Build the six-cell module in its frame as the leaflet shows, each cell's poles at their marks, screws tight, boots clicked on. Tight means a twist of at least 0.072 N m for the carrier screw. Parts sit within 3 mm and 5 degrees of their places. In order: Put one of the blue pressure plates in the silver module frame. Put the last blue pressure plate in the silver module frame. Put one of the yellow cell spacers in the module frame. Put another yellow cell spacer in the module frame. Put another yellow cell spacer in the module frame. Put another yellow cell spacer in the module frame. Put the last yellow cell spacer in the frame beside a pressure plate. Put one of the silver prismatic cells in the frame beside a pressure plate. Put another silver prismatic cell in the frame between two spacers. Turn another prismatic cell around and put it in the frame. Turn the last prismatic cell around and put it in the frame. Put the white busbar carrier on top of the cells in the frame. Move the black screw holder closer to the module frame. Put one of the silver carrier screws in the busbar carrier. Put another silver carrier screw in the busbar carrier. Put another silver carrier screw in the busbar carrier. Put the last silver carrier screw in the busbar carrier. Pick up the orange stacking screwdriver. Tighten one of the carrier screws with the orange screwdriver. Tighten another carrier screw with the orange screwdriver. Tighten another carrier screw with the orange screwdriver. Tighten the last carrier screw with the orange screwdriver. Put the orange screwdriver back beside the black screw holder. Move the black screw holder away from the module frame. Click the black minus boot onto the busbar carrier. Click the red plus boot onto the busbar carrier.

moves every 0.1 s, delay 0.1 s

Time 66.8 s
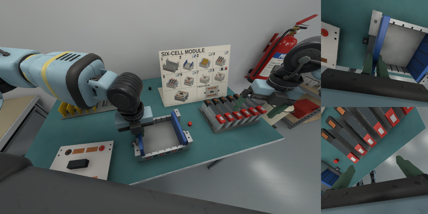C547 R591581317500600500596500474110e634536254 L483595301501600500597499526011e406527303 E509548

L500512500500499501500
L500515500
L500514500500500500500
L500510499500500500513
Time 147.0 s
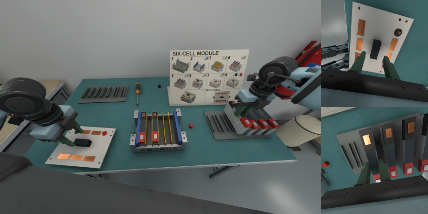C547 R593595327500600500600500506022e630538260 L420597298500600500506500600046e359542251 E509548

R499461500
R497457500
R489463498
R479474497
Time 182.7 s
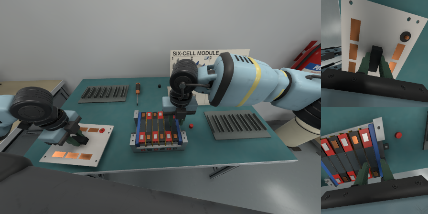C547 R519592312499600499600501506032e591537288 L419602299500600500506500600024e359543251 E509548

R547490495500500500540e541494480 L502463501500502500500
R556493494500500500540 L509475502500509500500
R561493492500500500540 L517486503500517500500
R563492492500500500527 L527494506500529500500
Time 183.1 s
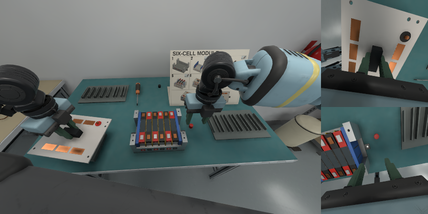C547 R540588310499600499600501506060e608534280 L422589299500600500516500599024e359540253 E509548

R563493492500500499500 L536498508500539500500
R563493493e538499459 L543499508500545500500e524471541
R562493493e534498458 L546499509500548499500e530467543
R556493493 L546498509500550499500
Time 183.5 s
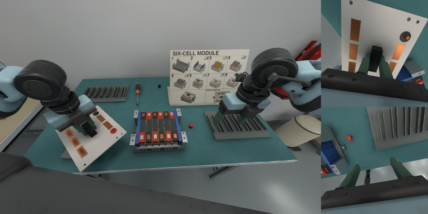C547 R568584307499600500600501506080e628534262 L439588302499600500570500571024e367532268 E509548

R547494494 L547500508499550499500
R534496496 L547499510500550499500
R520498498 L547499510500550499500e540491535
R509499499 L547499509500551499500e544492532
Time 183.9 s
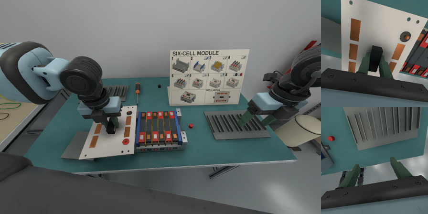C547 R586582305500600500600500506080e637535248 L459588307500600500600500502024e382525287 E509548

L547499509500551499500e543494528
R500500500 L547499510500551499500e543498525
R500500500501500500500 L547500510501551499500e544500522
L545500509501549499500
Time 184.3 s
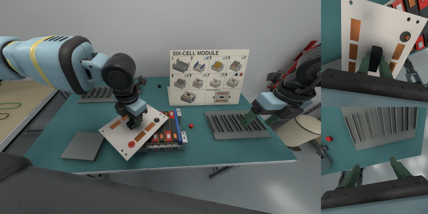C547 R587582304500600500600500506080e638535247 L480588311500600499572500430024e402522300 E509548

L543499508500545499500
L535499507500537499500
L525500505501527500500
L513503503501516500500e514500503
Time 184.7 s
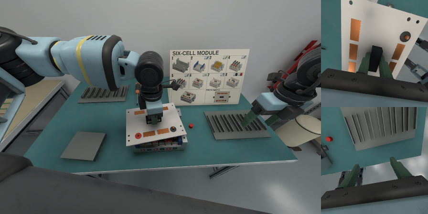C547 R587582304500600500600500506080e638535246 L497588314500600500517500401024e419525307 E509548

L505506501500507499500
L501504500
hold
L500499500
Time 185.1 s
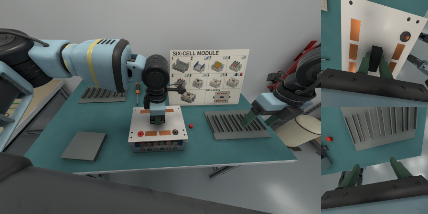C547 R587582304500600500600500506080e638535246 L500590314500600500507500400024e423526308 E509548

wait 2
L501500499
L502501498501500501500
L501502499
L501502499
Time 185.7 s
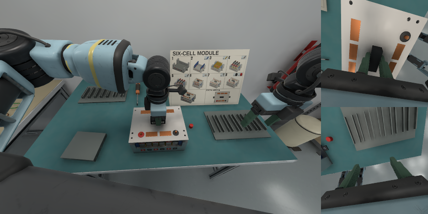C547 R587582304500600500600500506080e638535246 L501591314500600501507501400024e424526308 E509548

L500504499
L500506500
L500506500
L500504500
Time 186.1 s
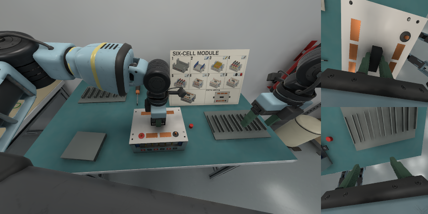C547 R587582304500600500600500506080e638535246 L501593314500600501507501400024e424527309 E509548

hold
hold
L500500500
hold
L500501500499501501514
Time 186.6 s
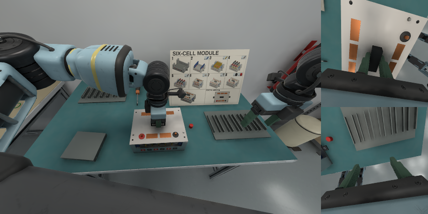C547 R587582304500600500600500506080e638535246 L501594314500600501507501400024e424528309 E509548

hold
hold
hold
L500499500
L500493500
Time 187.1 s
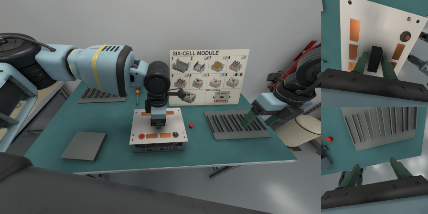C547 R587582304500600500600500506080e638535246 L501594314500600500506500400038e424528309 E509548

L500485500
L500473500
L500465500
L500469500e498482495
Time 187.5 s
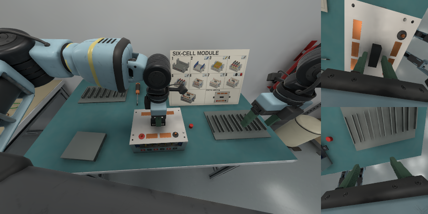C547 R587582304500600500600500506080e638535246 L501587314500600500506500400038e424525308 E509548

L500481500500499500500
L500491501
L500498501500500500500
hold
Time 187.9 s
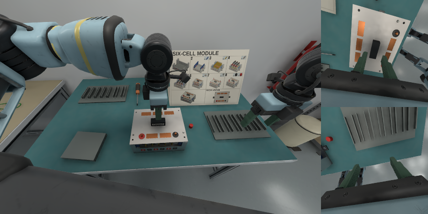C547 R587582305500600500600500506080e638535247 L501578314500600500507500400038e424520307 E509548

L500500500
hold
B500501495
B501503487
B502506477
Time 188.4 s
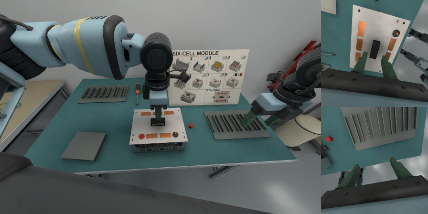C547 R587582305500600500600500506080e638535246 L501578314500600501506501400038e424520307 E509548

B502508467
B503510459
B503512451
B504514444
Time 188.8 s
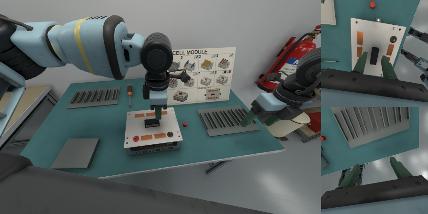C547 R587582305500600501600500506080e638535247 L501578314500600501506501400038e424520307 E509548

B504515437
B505517431
B505518428
L500500500 B506518425
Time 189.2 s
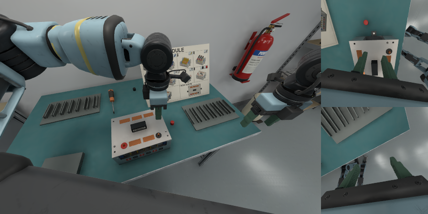C547 R587582305500600501600500506080e638535246 L501578314500600500506501400038e424520307 E509548

B506518422
B506519420
B506519420
B506519421
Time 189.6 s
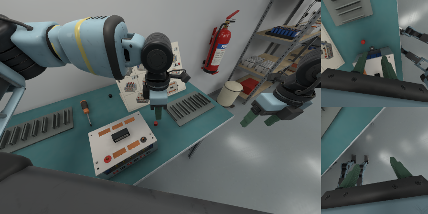C547 R587582305500600501600500506080e638535246 L501578314500600500506500400038e424520307 E509548

B506519423
B506518427
B505517432
B504515437
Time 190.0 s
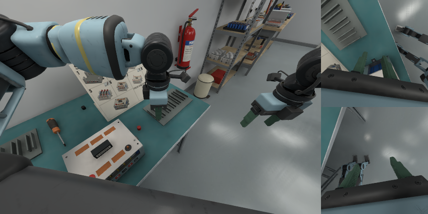C547 R588582305500600501600500506080e638535246 L501578314500600500506500400038e424520307 E509548

B504513443
B504512451
B503510459
B502508467
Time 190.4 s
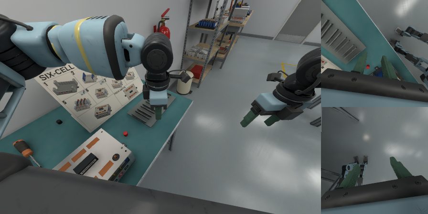C547 R587582305500600501600500506080e638535247 L501578314500600500506501400038e424520307 E509548

B501506476
B501503486
R500500500
hold
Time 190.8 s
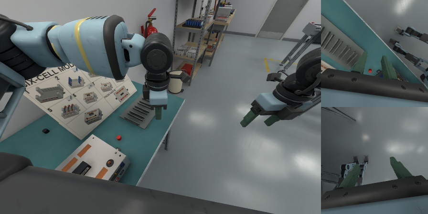C547 R588582305500600501600500506080e638535247 L501578314500600501506501400038e424520307 E509548

hold
hold
E503500
E520501
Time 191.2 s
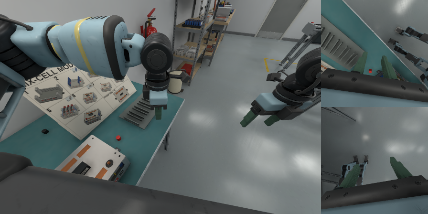C547 R587582305500600500600500506080e638535247 L501578314500600501506501400038e424520307 E509548

E550502
E584503
E612503
E627504
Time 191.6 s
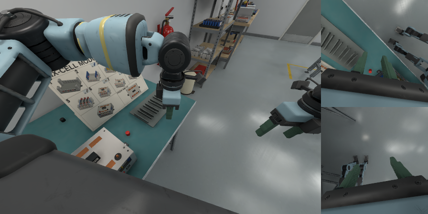C548 R599582289500600500599500489080e639535223 L515578313500600501489501401038e438520320 E519548

E627504
E611504
E580502
hold
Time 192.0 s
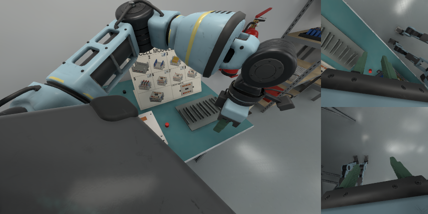C549 R615582231500600500579500439080e616535154 L556577295500600501439501420038e493519340 E550549

hold
hold
hold
hold
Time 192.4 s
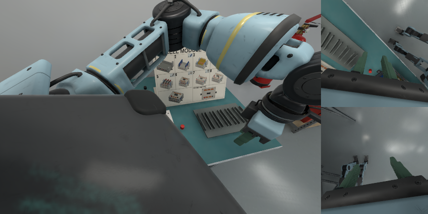C549 R614582214500600500569500428080e603535138 L566577287500600501428501431038e510519341 E559549

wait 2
L496500505500495500500
L490500511500489500500
L481501521499480501500
L472501530498470502488
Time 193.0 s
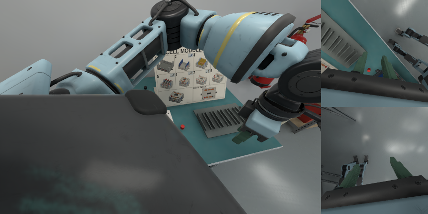C549 R614582214500600501569500428080e602535138 L563577290500600500436500423038e505519345 E559549

L465501538498462502500e454499526
L461501543499457503500e447499525
L459501544499455503500e444504522
L459502545499455504500e442506518
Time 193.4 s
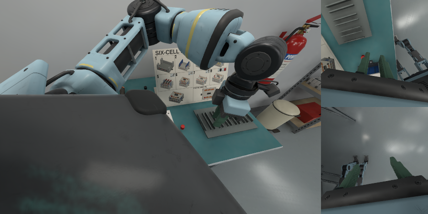C549 R614582214500600501569500428080e603535138 L549578305498600497483497402026e489519353 E559549

L459502546500455504500
L459502544500455505500
L460501540500457504500
L462502536499459501500
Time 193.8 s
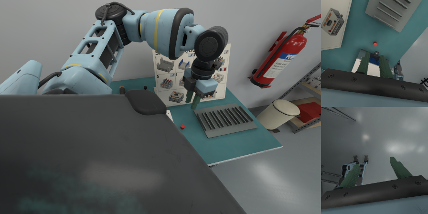C549 R614582214500600501569500428080e602535138 L531579325496600494550497414026e462524360 E559549

L461503530497458497500
L460504524495457493500
L459505519492457490500
L459505516490457488500
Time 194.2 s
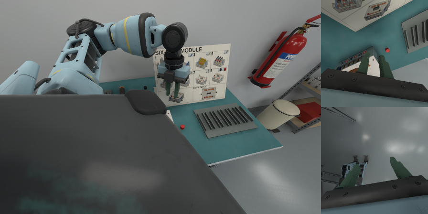C549 R614582214500600501569500428080e602535138 L513580338506599488592489461026e434535357 E559549

L458504514487458488500e431547456
L459504514484459488500
L460504514480460488500
L458504515477461489500e462538443
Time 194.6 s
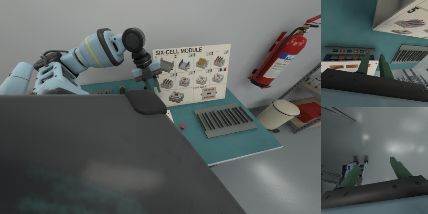C549 R614582214500600501569500428080e603535138 L495582345535592482591470528026e404555338 E559549

L458503515475464490500e471532446
L459503516473466491500e479525452
L463504518474469492500e487516463
L470506522477474494500e492509476
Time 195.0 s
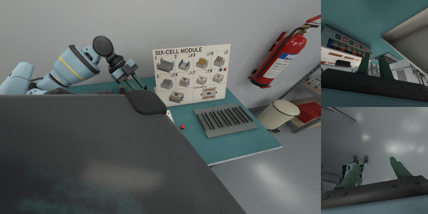C549 R614582214500600500569500428080e603535138 L476583352561576477555480581026e390569315 E559549

L483509530484480496500e499505494
L495512539492484498500e504500509
L504516549498486500500e509497521
L507519557500486501500e512495527
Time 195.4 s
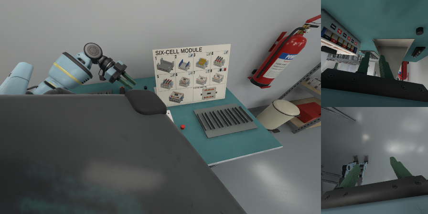C549 R614582214500600500569500428080e603535138 L468587364574565481525500597026e389572310 E559549

L509519560501486501500e514494529
L509519560501486500500e513485530
L510518555501487500500
L513516549501489500500e516482529
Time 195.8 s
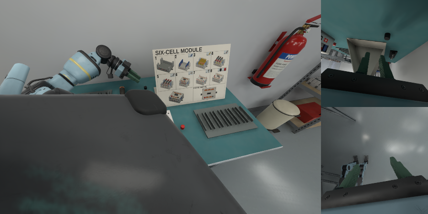C549 R614582214500600500569500428080e603535138 L471596393576565498501501600026e396566326 E559549

L523513538502492500500e517479529
L533512527502495501500e518475528
L539510517501497501500e521480527
L542507511501499500500e523478526
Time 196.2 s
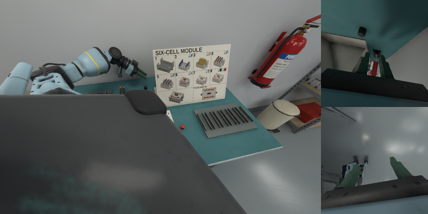C549 R614582214500600500569500428080e603535138 L481601407576564506491501600026e402559336 E559549

L544506509e527476527
L543508508e530475526
L541507508e532479523
L538507507
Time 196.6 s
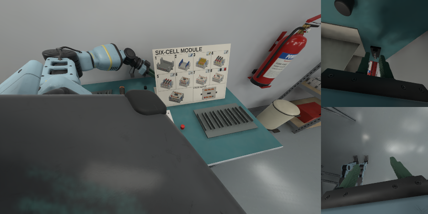C549 R614581214500600500569500428080e603535138 L499604412576564507490500600026e413548347 E559549

L529504506
L518503503
L508501501
hold
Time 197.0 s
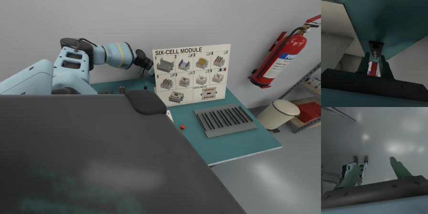C549 R614582214500600500569500428080e602535138 L512607414576564507490500600026e425544354 E559549

hold
L504504501
L508508502
L509509502500500501500e510503503
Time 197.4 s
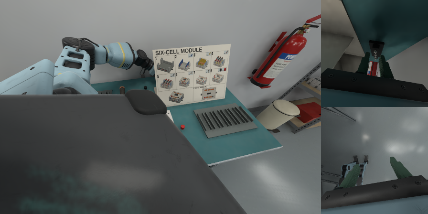C549 R614582214500600500569500428080e603535138 L514608415576564507491500600026e428544355 E559549

L508508501500500501474
L504505500
hold
hold
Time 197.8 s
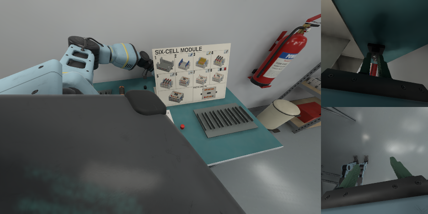C549 R614581214500600501569500428080e602535138 L516610415576565507490500600018e429544356 E559549

L500500500
L501496500
L500492500
L499490500
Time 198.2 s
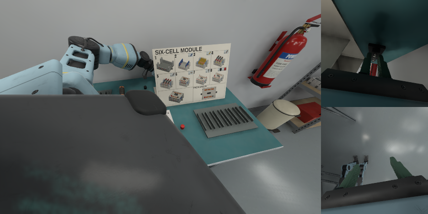C549 R614581214500600500569500428080e602535138 L516609415576565507490500600018e429544356 E559549

L496490499
L486492497
L475493495
L463492492e467503484
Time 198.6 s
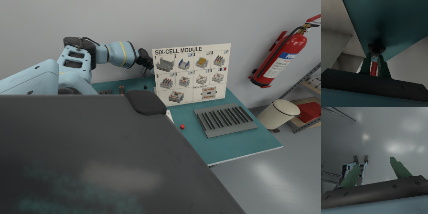C549 R614581214500600500569500428080e602535138 L512605414576565507490500600018e422545353 E559549

L455491491e463502479
L452492490
L451492490
L453490489
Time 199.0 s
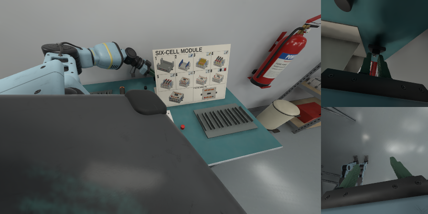C549 R614582214500600500569500428080e603535138 L495603411576565508490500600018e411546345 E559549

L455490487500501499500
L464489479500505500500e475505475
L473487469500509501500
L483485455499514501500
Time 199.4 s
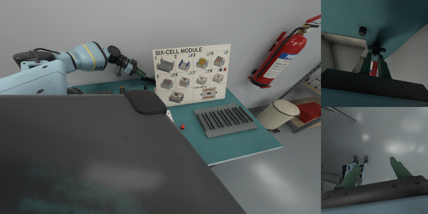C549 R614582214500600500569500428080e603535138 L476599404576565505493499600018e398548334 E559549

L489482444499518501500
L492480438499520500500
L492479437499521499500e483500473
L493480438499521499500e487502477
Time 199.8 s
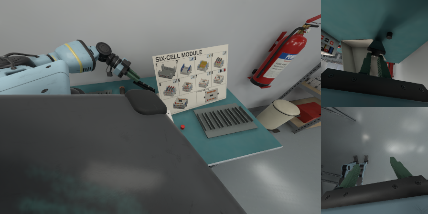C549 R614582214500600500569500428080e602535138 L470592381574566487517499598018e389547322 E559549

L493482441499522499500e489502479
L495489456499517499500
L499496480499509500500
hold
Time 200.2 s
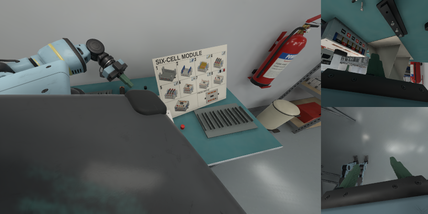C549 R614582214500600500569500428080e602535138 L466584357567566467545499590000e384547313 E559549

hold
hold
L500500500
hold
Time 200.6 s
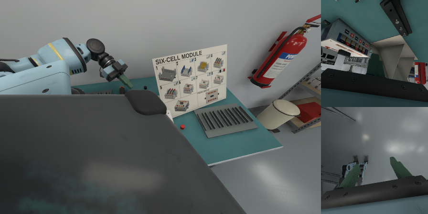C549 R614582214500600500569500428080e602535138 L467584356566566465547500588000e384547313 E559549

L500500500
hold
hold
B500500502
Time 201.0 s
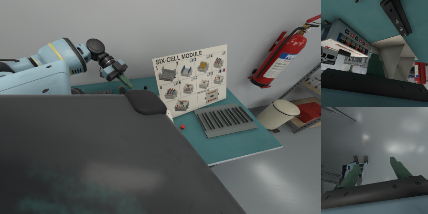C549 R614582214500600500569500428080e602535138 L467584356566566465547500588000e384547313 E559549

B499499508
B498497518
B497495528
B496493536
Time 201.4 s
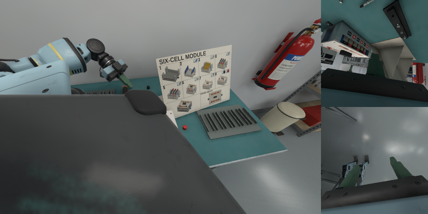C549 R614582214500600500569500428080e603535138 L467584356566566465547500588000e384547313 E559549

B495492545
B494491552
B493490559
B493488565
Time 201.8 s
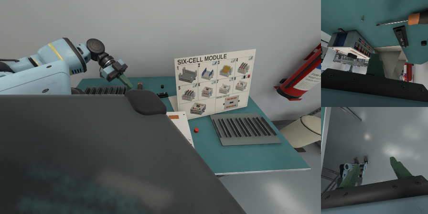C549 R614582214500600500569500428080e602535138 L467584356566566465547500588000e384547313 E559549

B492487570
B492487574
B492486577
B492486579
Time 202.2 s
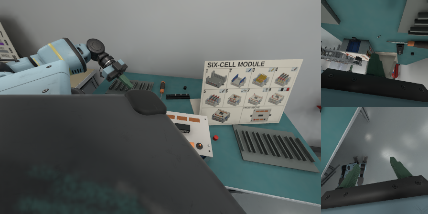C549 R614582214500600500569500428080e600535135 L467584356566566465547500588000e387547317 E559549

B492486579
B491486580
B491486578
B492486576
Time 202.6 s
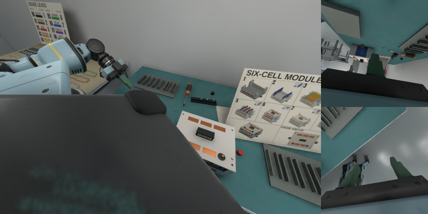C549 R614582214500600500569500428080e600535135 L467584356566566465547500588000e387547317 E559549

B493487571
B493488566
B493489561
B494491555
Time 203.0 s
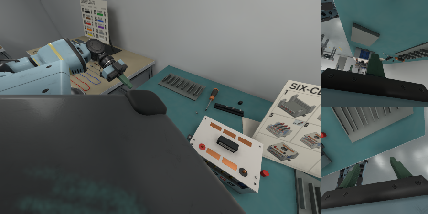C549 R614582214500600500569500428080e601535136 L467584356566566465547500588000e386547316 E559549

B495492548
B496493539
B496495530
B497496522
